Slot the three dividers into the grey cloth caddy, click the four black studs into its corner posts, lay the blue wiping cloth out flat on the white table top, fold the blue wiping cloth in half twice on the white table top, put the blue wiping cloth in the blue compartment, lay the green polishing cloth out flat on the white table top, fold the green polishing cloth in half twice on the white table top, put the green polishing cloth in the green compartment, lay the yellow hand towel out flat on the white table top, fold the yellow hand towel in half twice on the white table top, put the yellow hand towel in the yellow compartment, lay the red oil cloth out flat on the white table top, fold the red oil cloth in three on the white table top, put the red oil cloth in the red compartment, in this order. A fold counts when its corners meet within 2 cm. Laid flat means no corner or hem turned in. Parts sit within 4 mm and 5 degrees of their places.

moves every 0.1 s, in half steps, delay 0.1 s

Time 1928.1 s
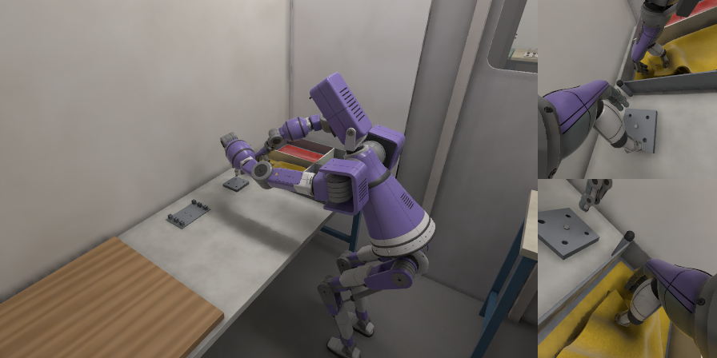C532 R485734656514599498413514547050t516514625i521579625m504579625r487579622e572661646 L453715620500599490499490401070t515496625i521411625m504411625r487410622e492677542

R500490500t499500500
R502490502t500501500
R502488502
R503484503
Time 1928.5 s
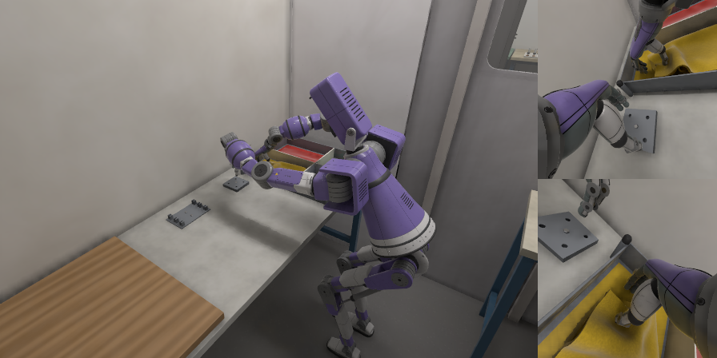C532 R486731657514599498413513547050t515513625i521579625m504579625r487579622e573660646 L453715620500599490499490401070t515496625i521411625m504411625r487410622e492677542

R503478505
R506476509
R509478514
R519484529
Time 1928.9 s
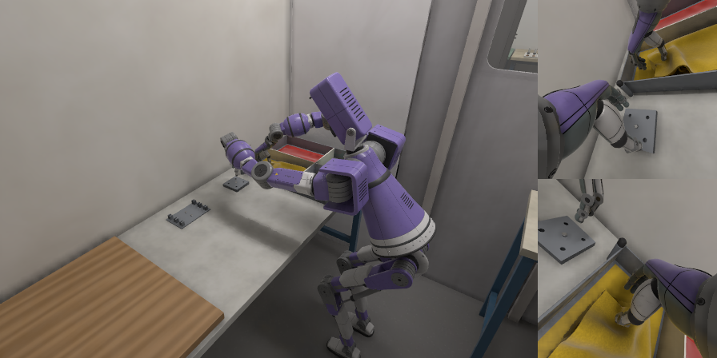C532 R486727658514599498413513547050t515514625i521579625m504579625r487579622e574658647 L453715620500599490499490401070t515496625i521411625m504411625r487410622e492677542

R528492541e524494515
R531496546
R531496546
R526498535
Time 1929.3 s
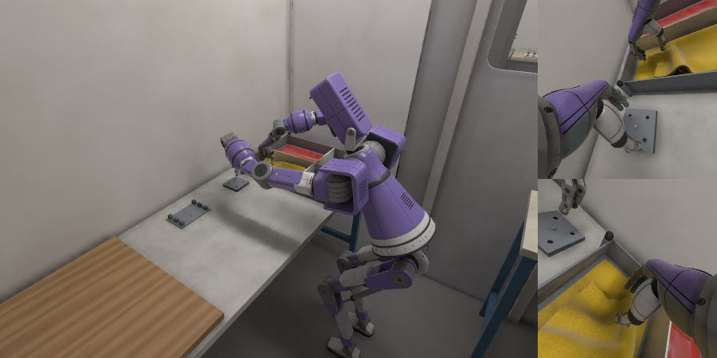C532 R492724666514599498413513547050t515514625i521579625m504579625r487579622e580657649 L453715620500599490499490401070t515496625i521411625m504411625r487410622e492677542

R520498524
R509500512
hold
R500500500
